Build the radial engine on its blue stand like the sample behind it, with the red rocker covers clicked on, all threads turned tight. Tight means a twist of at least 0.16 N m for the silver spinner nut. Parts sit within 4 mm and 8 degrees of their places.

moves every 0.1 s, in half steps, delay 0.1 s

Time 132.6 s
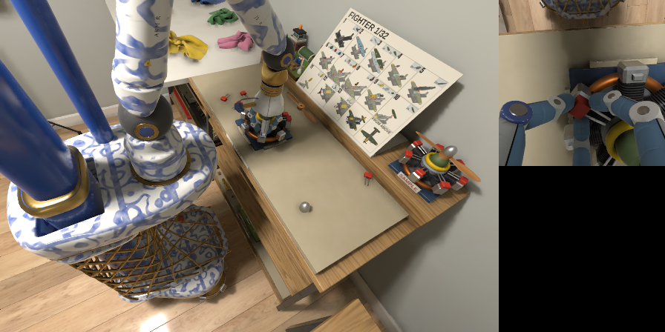C554 R524634383500600500512500599020t500483646i515508646m484509646e473514357

Rt500499500i501501500m499500500
Rt500498500i501501500m498501500
Ri501501500
hold
R500492500t500498500
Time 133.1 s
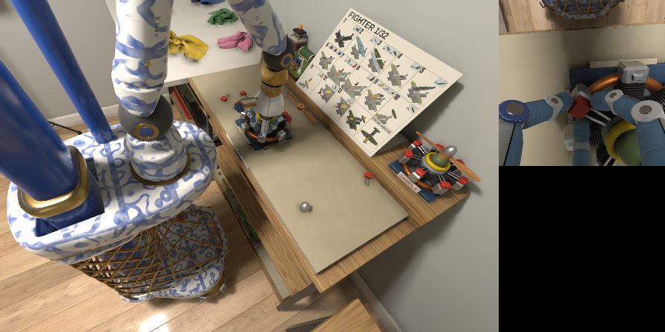C554 R524634383500600500512500599024t500480646i517509646m482510646e473514357

R500484500t500502501i499500501m502499501
R500480496t500504501i497499501m504498501
R501482492m504498500
R499490490t500506500i496498500m505497500
R499498492t500506500i495497500m505497500
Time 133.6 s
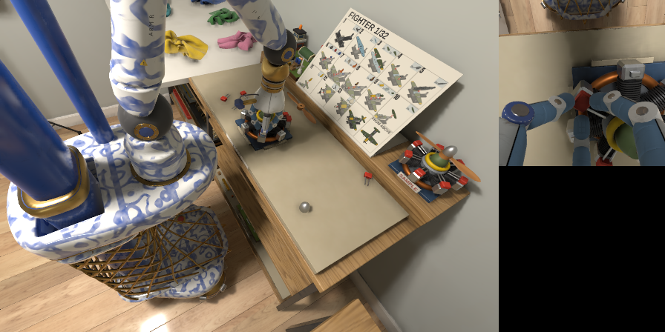C554 R524630382500600500512500599018t500483647i515509647m485508647e470513356

Rt500506500i495497500m505497500
Rt500506500i495497500m506497500
R500502500t500506500i495497500m506497500
R500506502t500506499i495497499m506497499
R502510506i495497499
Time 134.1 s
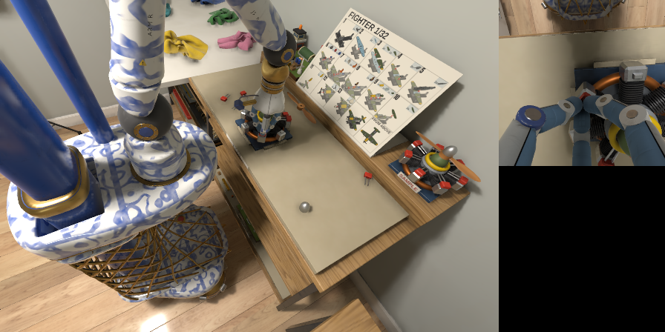C554 R524630381500600500512500599001t500492647i508505647m493504647e469513356

R501514510t500504498i496498498m505498498
R501518512t500506497i495498497m506498497
R503524514
R503528514t500509496i493498497m508498497
R503532516m508498497
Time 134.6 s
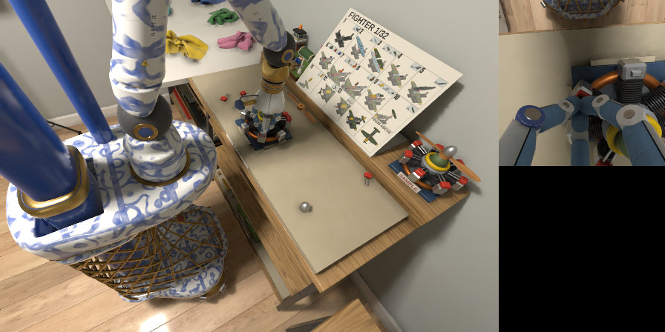C554 R525631383500600500512500599000t500490648i507501645m494501645e471513357

R503532516
hold
R501532514
hold
R501530512
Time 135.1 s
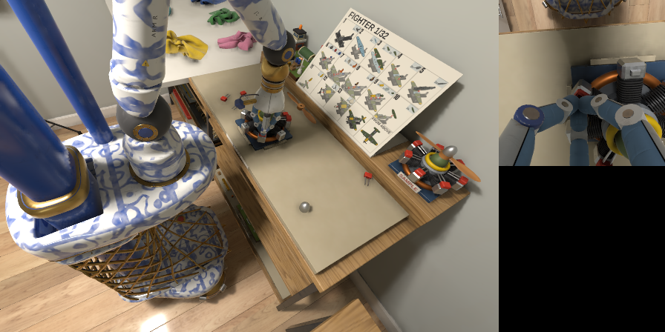C554 R525631383500600498513501599000t500489648i507500645m495499645e472513357

R500522506
R498512498
R497500492
R495490488m507499497
R494474494t500502497i499500498m502500498
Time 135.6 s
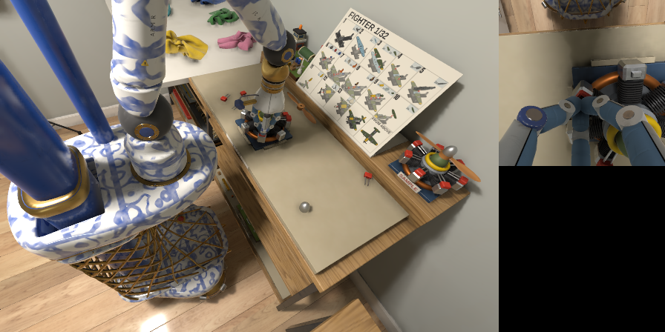C554 R524631382500600500512500599000t500492648i507503646m494503647e470513357

R496462506500496500500t500490499i508505500m492505499
R490454531500492500500t500483499i514509500m485509500
R482452557500488500500t500484500i514509501m485509501
R474466578500482500500t500491500
R469486592500476502500
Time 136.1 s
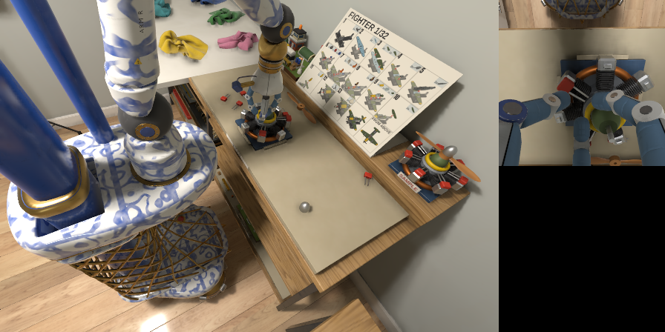C554 R521620390500600500505500600030t500476647i519511646m481511647e463512356

R469502596500474502500
R469512596502472500500
R469526592502470500500
R469538590502470500500
R472550584502474502500
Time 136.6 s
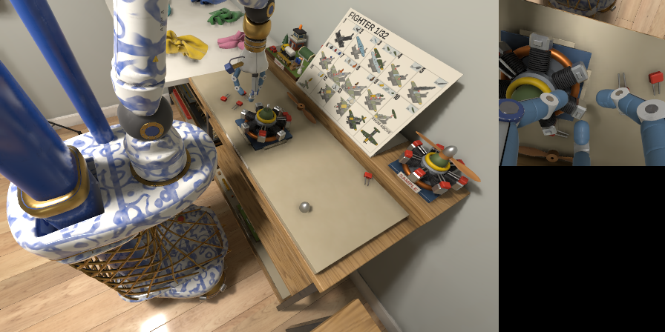C554 R513622415500600499478501598035t500475647i522513647m478512647e469513362

R474560576502476500500
R482564561502482500500
R487564545502486500500e547530544
R492552525e536524531
R495534512502496500500
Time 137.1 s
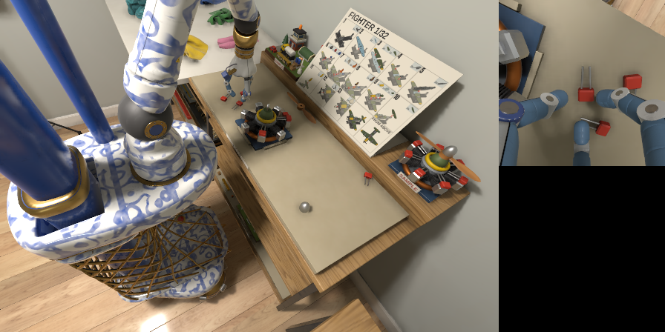C554 R507639432499600499461501592035t500475647i522513647m478512647e483521376

R498516504
hold
hold
R500500500
R500502500
R500512500500502500500
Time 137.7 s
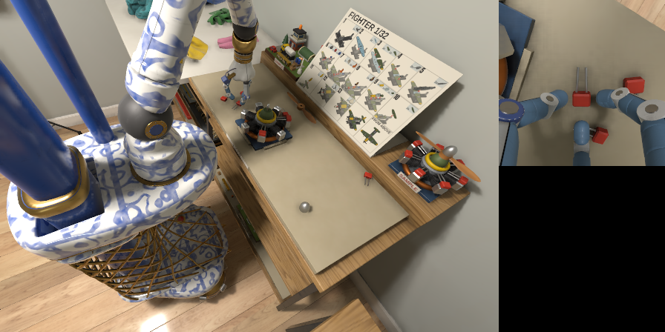C554 R506642433499600500460500592035t500475647i522513647m478512647e486523379

R500520500500504500500
R500522500
R500520498t500503500i497498500m503498500
R500514498t500505500i496497500m505497500
R500508500i496497500m505497500
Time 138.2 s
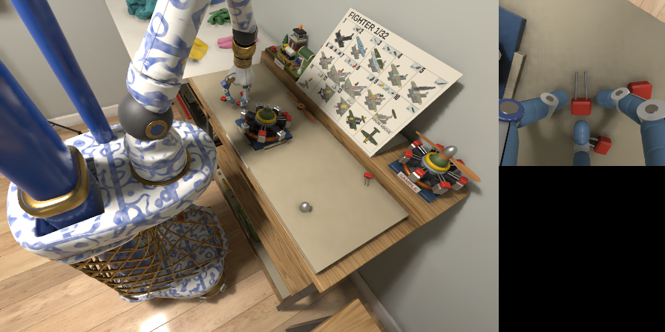C554 R506646433499600500462500592034t500475646i522513647m478512647e488525381

Rt500505500i495497500m505497500
Rt500505500i495497500m506497500
Rt500501500i498499499m504499499
Rt500504498i494497497m509496496
Rt500508497i490495495m513493494
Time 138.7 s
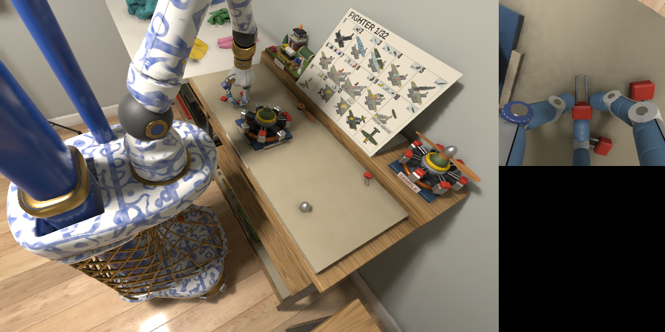C554 R507647434500600500462500592022t500483647i516509647m481510648e488525381

R498502498t500509497i489494495m514493494
R498500498t500507497
hold
R500496498
R500482498500496500500
